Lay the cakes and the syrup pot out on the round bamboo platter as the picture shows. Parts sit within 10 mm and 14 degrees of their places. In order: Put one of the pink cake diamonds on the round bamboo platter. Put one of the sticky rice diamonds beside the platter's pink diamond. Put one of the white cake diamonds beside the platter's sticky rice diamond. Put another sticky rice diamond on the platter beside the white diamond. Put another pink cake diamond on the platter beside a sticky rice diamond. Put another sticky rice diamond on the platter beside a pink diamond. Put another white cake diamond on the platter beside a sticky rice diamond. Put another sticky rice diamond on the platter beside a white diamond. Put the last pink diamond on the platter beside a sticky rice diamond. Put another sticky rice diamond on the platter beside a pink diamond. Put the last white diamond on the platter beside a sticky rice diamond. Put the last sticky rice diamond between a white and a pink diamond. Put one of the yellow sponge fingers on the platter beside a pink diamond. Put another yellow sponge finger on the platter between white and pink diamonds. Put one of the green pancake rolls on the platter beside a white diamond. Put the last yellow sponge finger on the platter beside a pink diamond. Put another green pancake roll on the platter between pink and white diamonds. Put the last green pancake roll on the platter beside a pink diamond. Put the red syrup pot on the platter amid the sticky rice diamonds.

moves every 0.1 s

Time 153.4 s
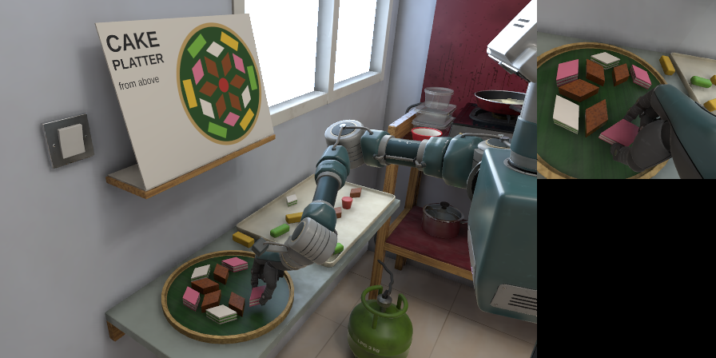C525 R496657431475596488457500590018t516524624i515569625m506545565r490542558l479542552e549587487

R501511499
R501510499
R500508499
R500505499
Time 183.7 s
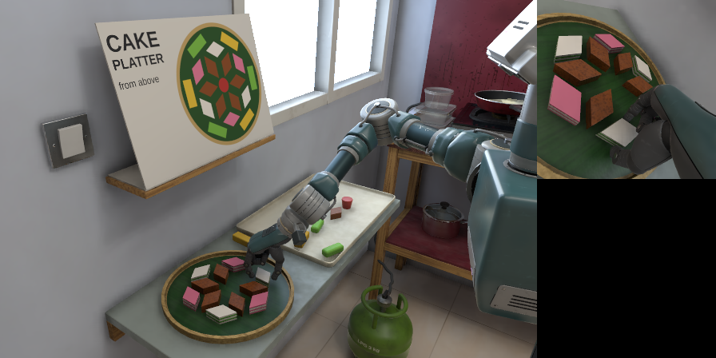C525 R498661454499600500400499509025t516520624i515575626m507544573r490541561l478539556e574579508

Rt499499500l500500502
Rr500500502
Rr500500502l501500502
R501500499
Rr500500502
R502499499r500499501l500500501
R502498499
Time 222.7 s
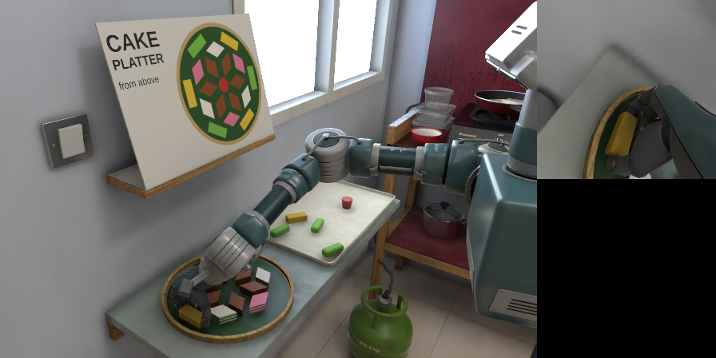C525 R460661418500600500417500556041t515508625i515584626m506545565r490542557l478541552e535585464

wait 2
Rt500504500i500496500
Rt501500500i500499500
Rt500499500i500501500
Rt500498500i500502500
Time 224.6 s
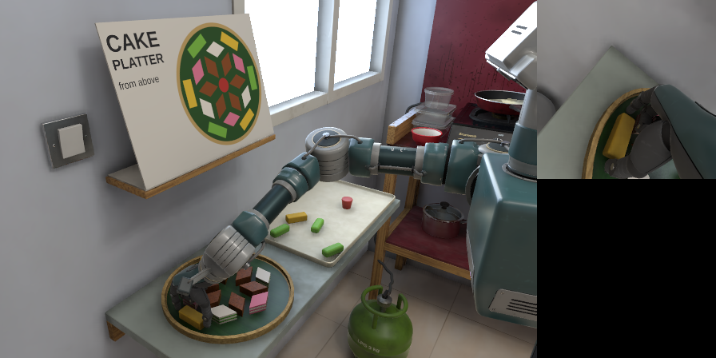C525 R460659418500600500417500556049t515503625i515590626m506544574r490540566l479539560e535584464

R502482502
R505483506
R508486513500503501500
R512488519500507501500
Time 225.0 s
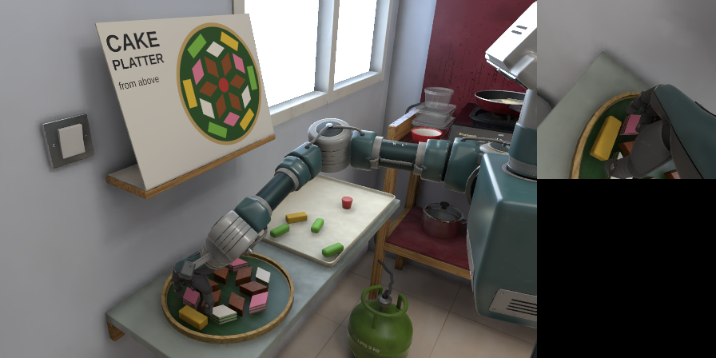C525 R461652421499600500418500558049t515503625i515590626m506544574r490541566l479539560e536580468

R516492526500510502500
R519497529500513503500
R520500531500516504500
R518499530500518504500
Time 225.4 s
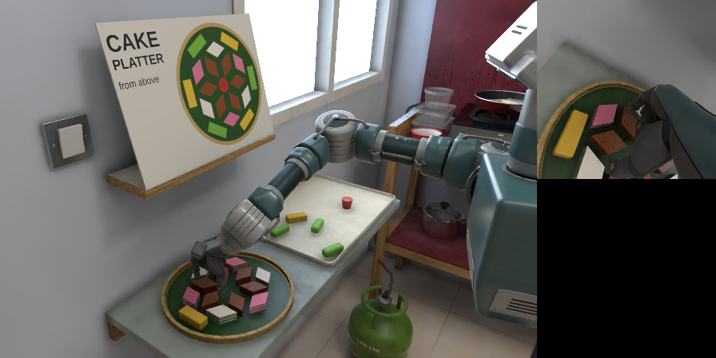C525 R467650432495600500428497570049t515503625i515590626m506544574r490541566l479539560e541578477

R516499528500518504500
R516500527501518504500
R516501526501518503500
R516499525500518504500
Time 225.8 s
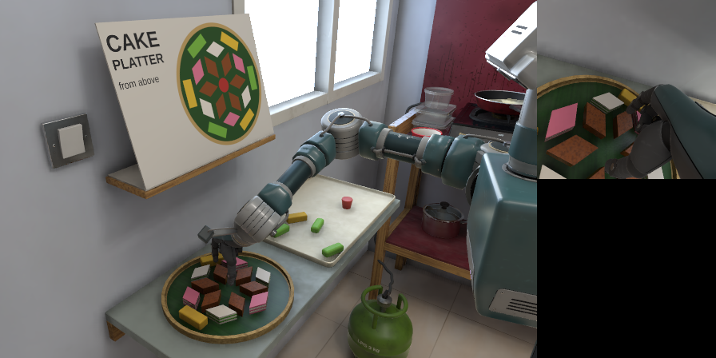C525 R474650447489599502453493588049t515503625i515590626m506544574r490541566l479539560e545579483

R516498523500518504500
R516498522500518504500
R515499521500518504500
R514500521500518504500
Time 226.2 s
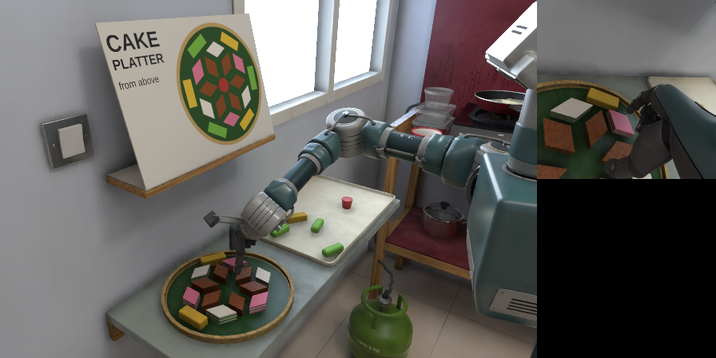C525 R480650456484599504475492597049t515503625i515590626m506544574r490541566l479539560e549580488

R514500521500518504500
R516500520500518504500
R516499520500518504500
R515499520500518504500
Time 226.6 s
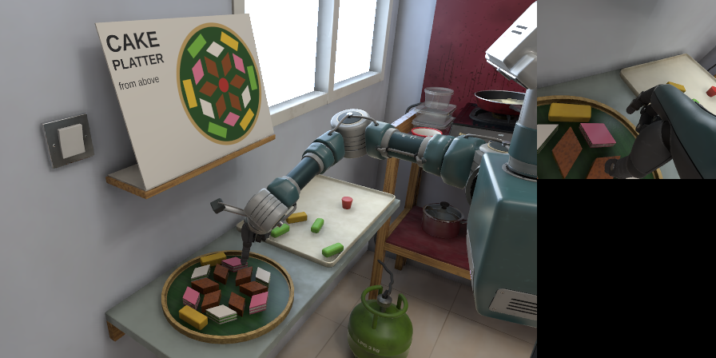C525 R487650467479597510506492599049t515503625i515590626m506544574r490541566l479539560e552582492

R515500522500518504500
R515500523500518504500e508496508
R516500524500518504500
R516499524500518504500
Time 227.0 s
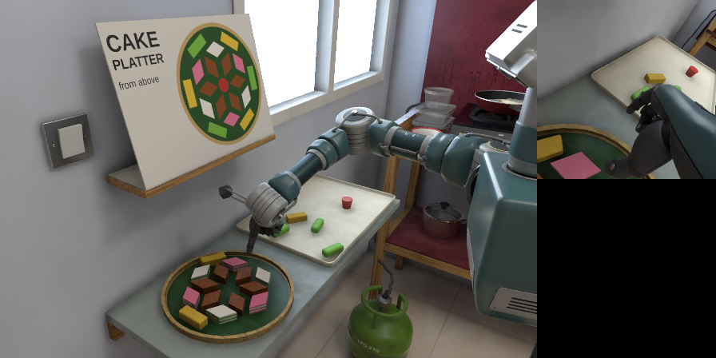C525 R492650478476596515533493594049t515503625i515590626m506544574r490541566l479539560e557581496

R517500525500518504500
R517499525500518504500
R517500527500518504500
R518501529500517504500
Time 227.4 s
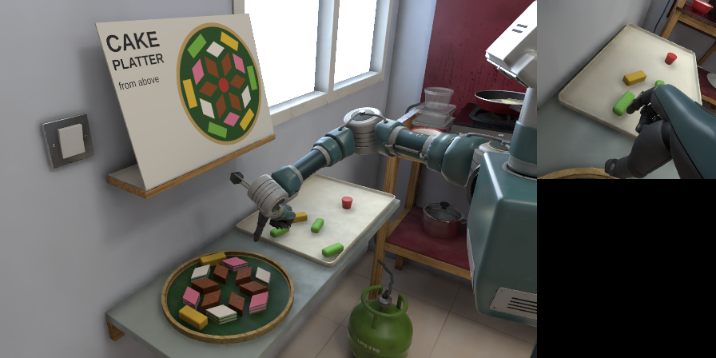C525 R499650489475594521555496584049t515503625i515590626m506544574r490541566l479539560e563583501

R518501531500515503500
R518501531500513503500
R516501528500509502500
R514502523
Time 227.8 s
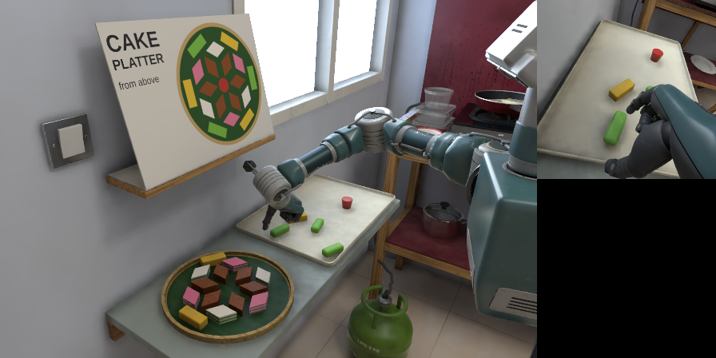C525 R507651504475593526572500569049t515503625i515590626m506544574r490541566l479539560e571584506

R510503516
R506504508
R503504502
hold
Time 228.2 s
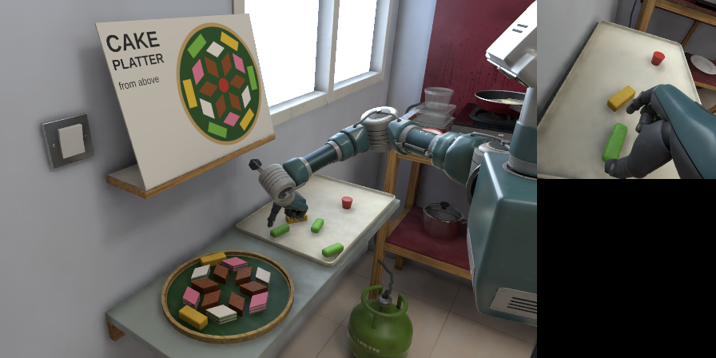C525 R509652509475593526572500569049t515503625i515590626m506544574r490541566l479539560e574584508

hold
hold
R500500499t500499500i500501500
R500502499
R499506500e492488497
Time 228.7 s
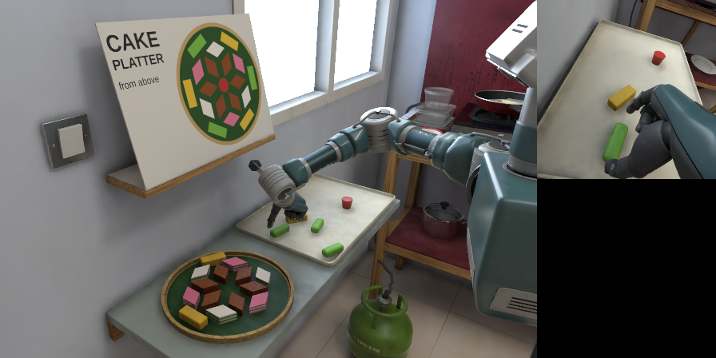C525 R509653509475593526572500569050t515503625i515591626m506544574r490541566l479539560e574584508

R498509500e491489496
R498510500e494499497
R500514500
R500513500
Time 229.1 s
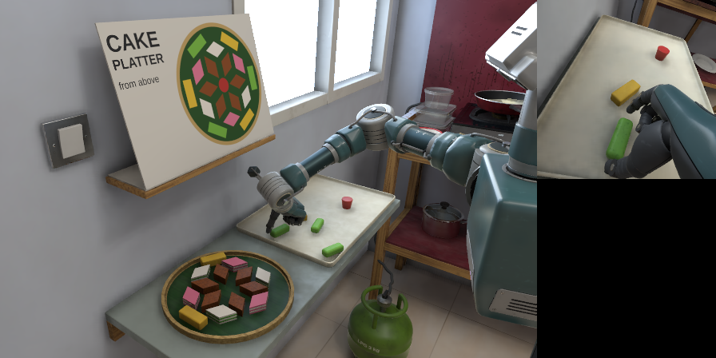C525 R508658510475593526572500569050t515502625i515591626m506544574r490541566l479539560e571582507

R500510499
R500506499
R501504499
hold
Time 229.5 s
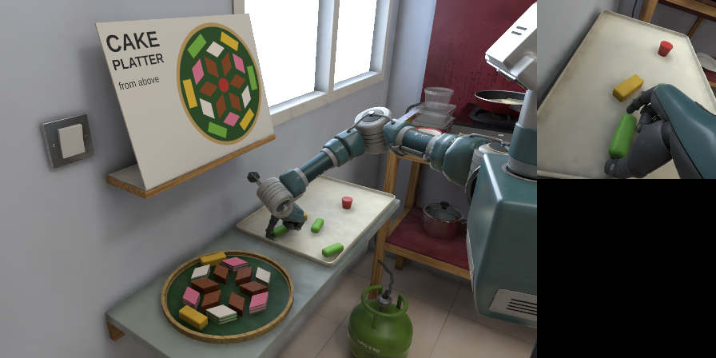C525 R508662510475593526572500569050t515502625i515591626m506544574r490541566l479539560e571584506

hold
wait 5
Rt500504500i500496500
hold
Rt500504500i500496500
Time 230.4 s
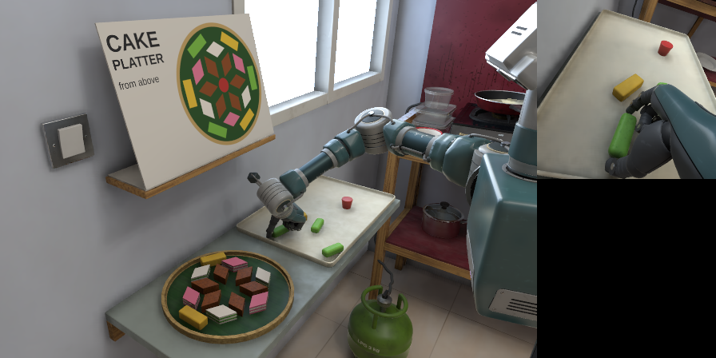C525 R508662510475593526572500569046t515505625i515588626m506544574r490541566l479539560e571584506

Rt500504500i500496500
Ri500496500
Rt500499500i500501500
Rt500503500i500496500m500500499r500500499l500500499
Rt500507500i500493500m500500497r500500497l501500497
hold
Rt500507500i500493500m500500497r500500497l501500497
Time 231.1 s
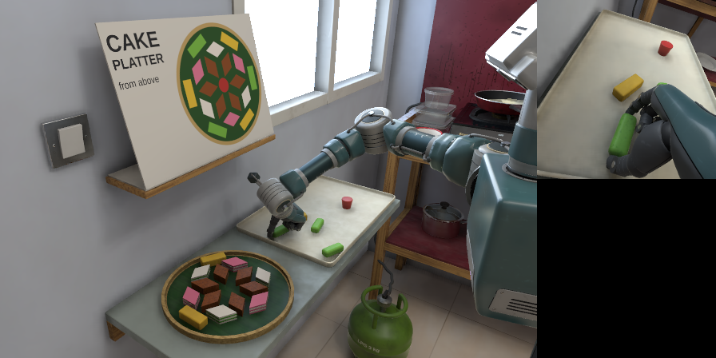C525 R508662510475593526572500569041t515508625i515584626m506544572r490540563l479539557e571584506

Rt500507500m500500497r500500497
Rt500507500m500500497l500500498
Rm500500497r500500497l500500498
R501497498t501507500i501493500m500500497l500500498
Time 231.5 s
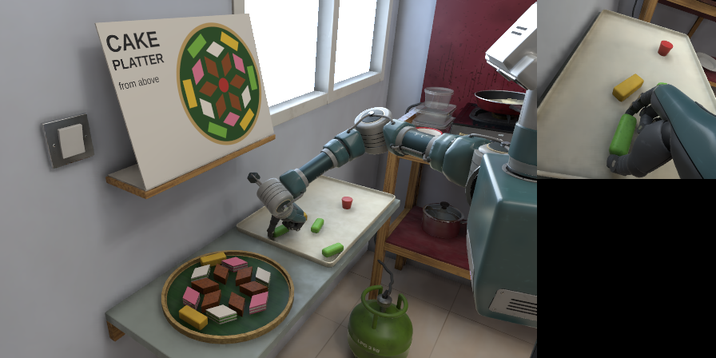C525 R508662510475593526572500569040t515509625i515583626m506544568r490540561l479539555e571584506

R501494498
R501490499m500501498r499501499l500501499
R501484499
R499482497t500507499m500500499r500501499l500501499
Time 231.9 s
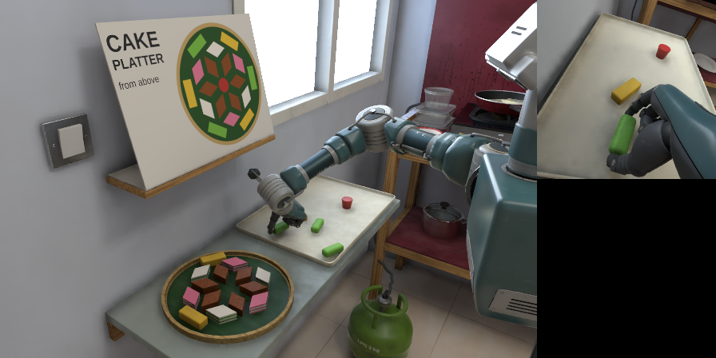C525 R508658510475593526572500569039t515510625i515582626m506545565r490541558l479540553e572582507

R495484494
R490488488500499500500r500501499
R483491482500497500500t500504500i500496499m500500501r500501500
R478493477501495500500t500502500i500497499m500500502r500500501l500500501
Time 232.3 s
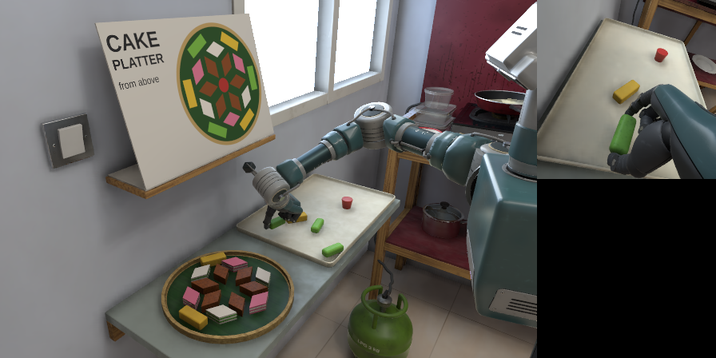C525 R504653505475593525571500571037t515511624i515582626m506544565r490542558l479541552e568580505

R475494472501492500500t500501501i500498500m500500503r500500503l500500502
R471496468500489500500t500501500i500499500m500499503r500499503l500499503
R467498466500487500500t500501500m500499503r500499503
R464500465500485500500i500499500m500500503r500499503l501499502
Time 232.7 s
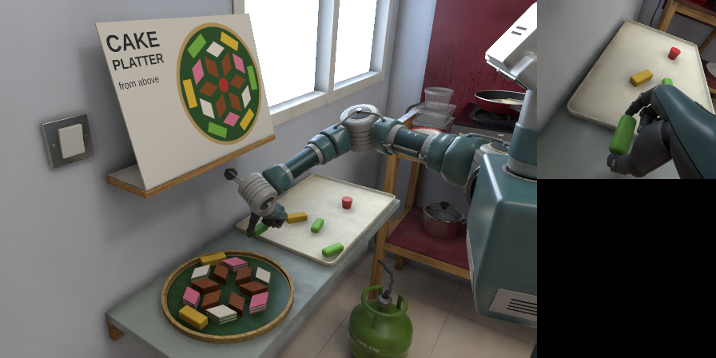C525 R491651492472593522559499580038t515510624i515582625m506543569r490541561l478540555e558580497

R462500463500484501500l501500502
R462500462500483501500t500501500m500500502
R464501462500482500500i500499500r500500501
R465501464500483500500m500500501l500500501
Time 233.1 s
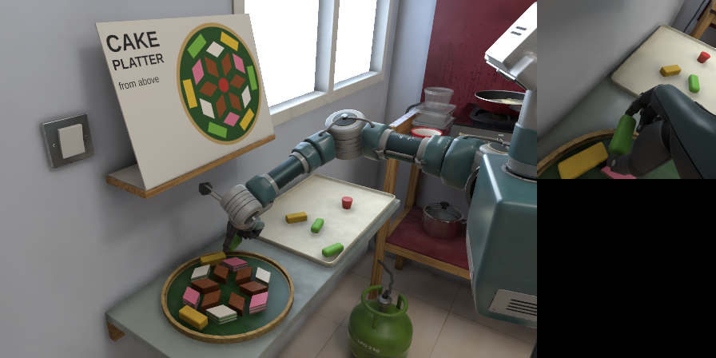C525 R477652478468593515541499591038t515510624i515583625m506544571r490540563l479540557e547581486

R464499464500484501500m500500501r500500501
R464497464500485501500
R464497465500486500500
R467499467500489500500
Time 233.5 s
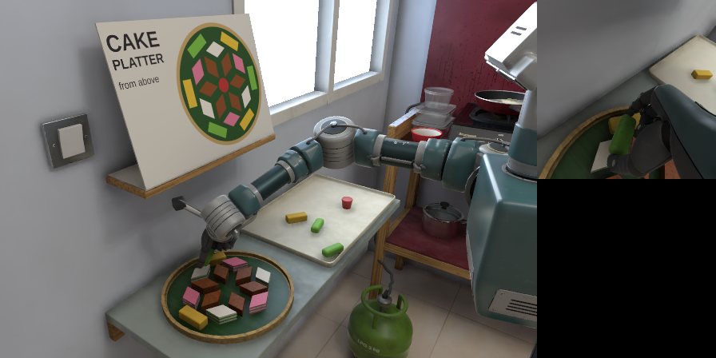C525 R459652460465594506516499599038t515510624i515583625m506544572r490540564l479540558e539582474

R473501470500492501500
R479503474500495501500m500500501l500500501
R483504480r500500501
R488504486
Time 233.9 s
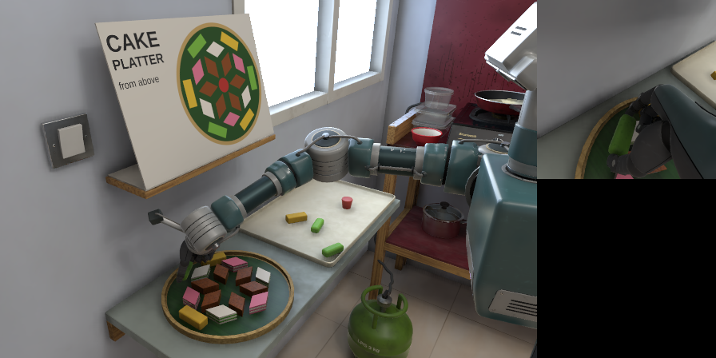C525 R450653449465594503508500600038t515510624i515583625m506543573r490540564l479540558e534585461

R493505492
R497504496
hold
hold
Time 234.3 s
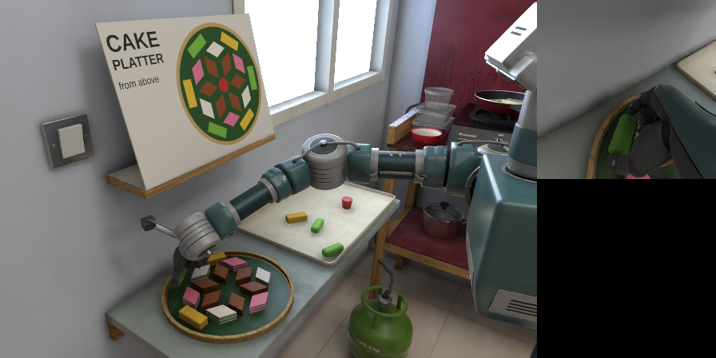C525 R447655446464593503508500600038t515510624i515583625m506544573r490540565l479540559e532587458

Rt500501500
hold
R501500499
R501501500
R500503500
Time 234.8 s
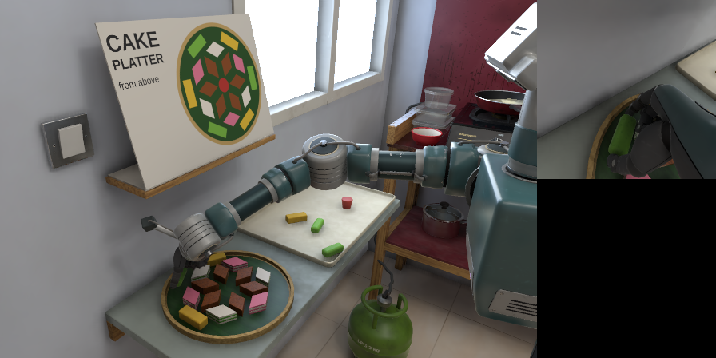C525 R447655447464593503508500600038t515510624i515583625m506544573r490540565l479540559e533587458

R500504500
R500507499
R501509500500501500500
R501509500
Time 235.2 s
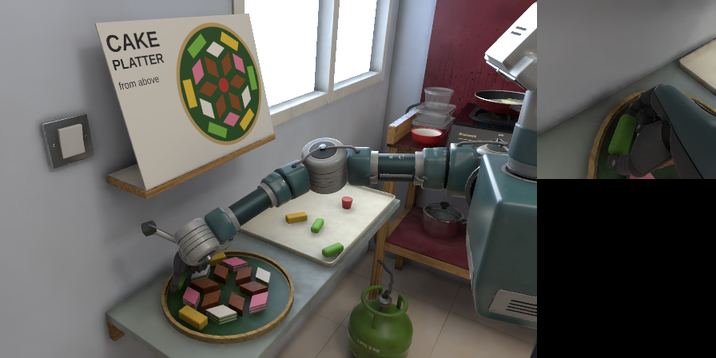C525 R447659447465593503509500600038t515510624i515583625m506544573r490540565l479540559e532589457

R501508500
R501506499
R501503499
R501501499
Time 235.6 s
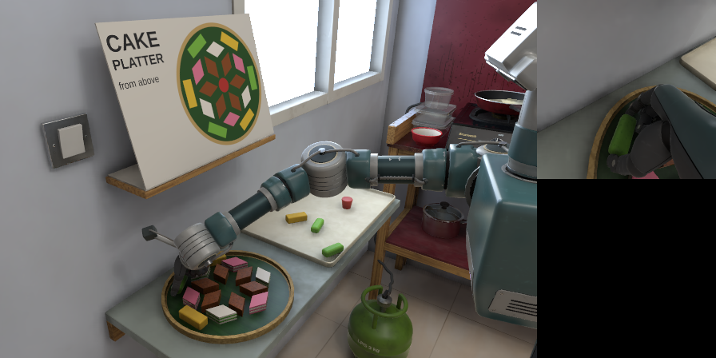C525 R447661447465593503509500600038t515510624i515583625m506544573r490540565l479540559e532591456

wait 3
Rt500501500i500499500
Rt500501500i500499500
Rt500499500i500501500
Rt500498500i500502500
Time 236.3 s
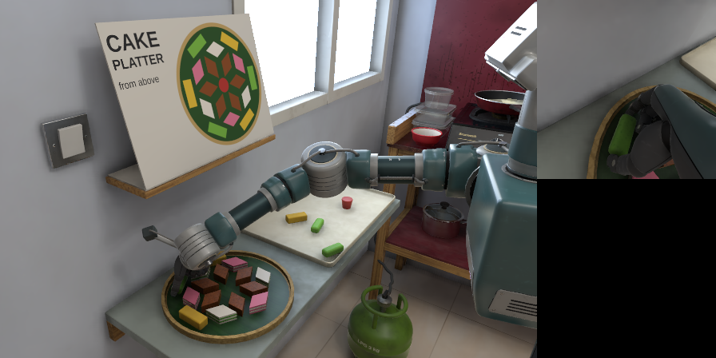C525 R447661447465593503509500600039t515509624i515583625m506544573r490540565l479540559e532591456

Rt500497500i500503500
Rt500496500i500503500
Rt500495500i500506500
Rm500500501r500500501
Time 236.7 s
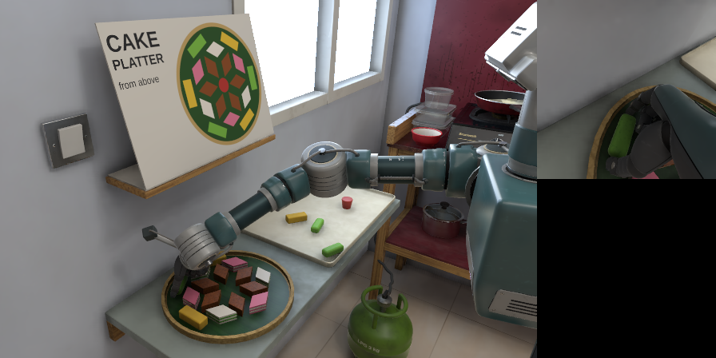C525 R447661447465593503509500600044t515506624i515586625m506544573r490540565l479540559e532591456

Rt500498500
hold
Rl500499501
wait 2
R500500498
hold
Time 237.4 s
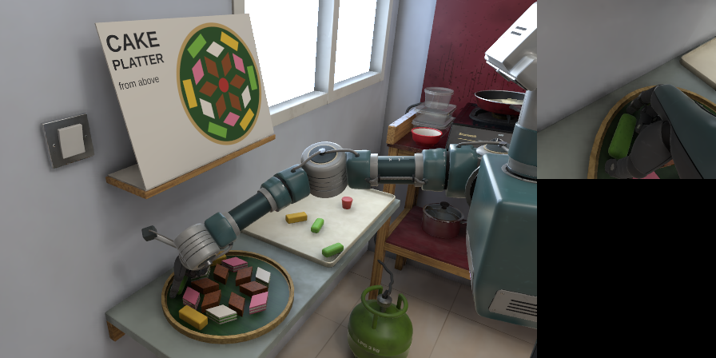C525 R446661447464593503509500600049t515503624i515590625m506543574r490540566l479539560e532591456

R501499498
hold
R501496498
R500493498
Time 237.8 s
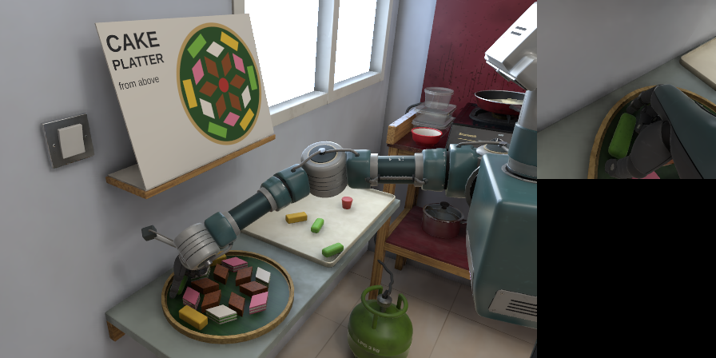C525 R447661447465593503509500600049t515503624i515590625m506543574r490540566l479539560e532591456

R500487498
R501483499
R505483502
R510487505
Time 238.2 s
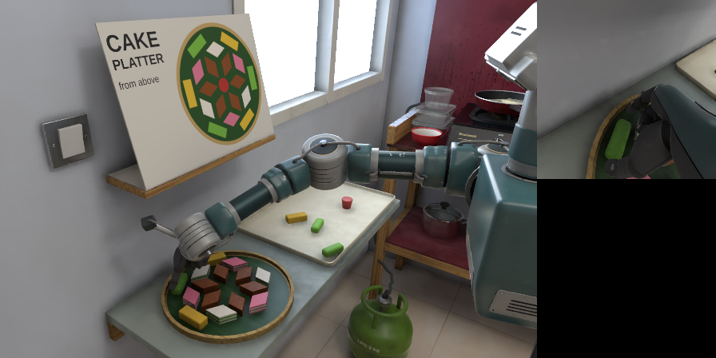C525 R447655447464593503509500600049t515503624i515590625m506543574r490540566l479539560e533587458

R516490511500502501500
R522494515500504501500
R528497519500507500500
R533498523501510500500
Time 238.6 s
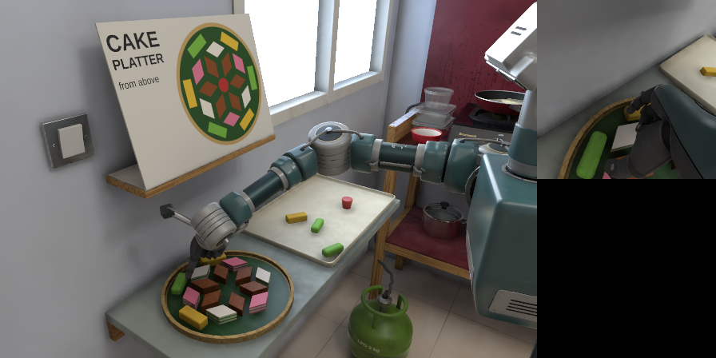C525 R456652453464593505514500599049t515503624i515590625m506543574r490540566l479539560e536583468

R538498526501513500500
R542499528500515500500
R542500528500516500500
R539502528501517500500
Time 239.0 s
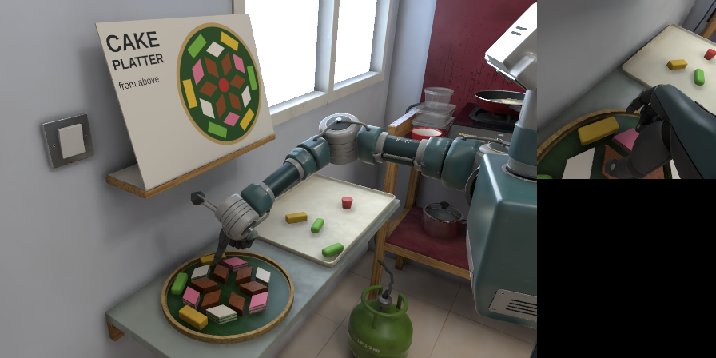C525 R473652466465593513535500594049t515503624i515590625m506543574r490540566l479539560e544582481

R536503527501518500500
R535502526501518501500
R533500526501518501500
R532499526501518500500
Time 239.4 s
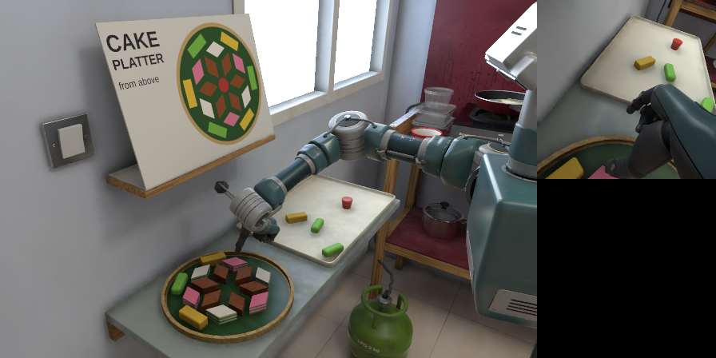C525 R489652481469592524561500580049t515503624i515590625m506543574r490540566l479539560e551583490

R532499527501518500500
R532499528501518500500
R532499533501518501500
R532499537501518501500
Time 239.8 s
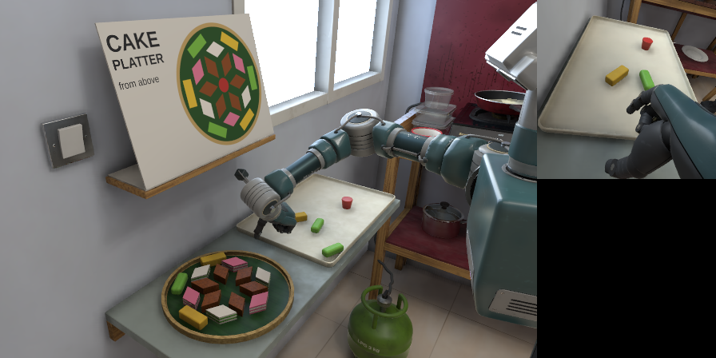C525 R503652495475591533580500561049t515503624i515590625m506543574r490540566l479539560e560583499

R529499540500517501500
R526498541500516500500
R524498541501515500500
R523499539501513500500
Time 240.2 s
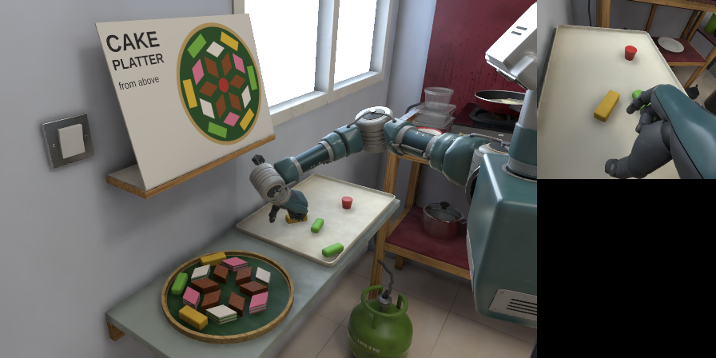C525 R513652512482591538590500543049t515503624i515590625m506543574r490540566l479539560e570583506

R520501534501509500500
R516502528501506501500
R513503521
R511503516
